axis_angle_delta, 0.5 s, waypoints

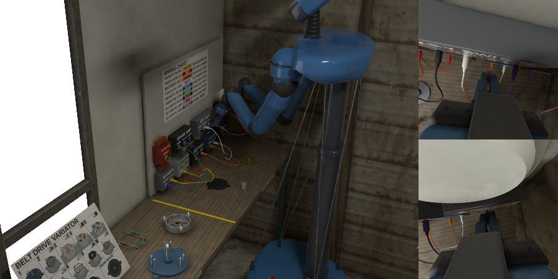R 584 -316 209, 48 0 -87, 0 -100 0, 10. L 563 -108 209, 39 0 -92, 1 -100 0, 10. Base. Camera -503 2208 1256, 39 -82 -41, -90 -43 1

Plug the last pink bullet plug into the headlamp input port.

right position: 1.1 -0.1 0.1; rotation: -0.13 -0.99 -0.06 0.8; gripper: 0.0
left position: 0.2 0.0 -0.1; rotation: 0.26 0.97 -0.01 0.1; gripper: 0.0
base: 0.0 0.0 0.0
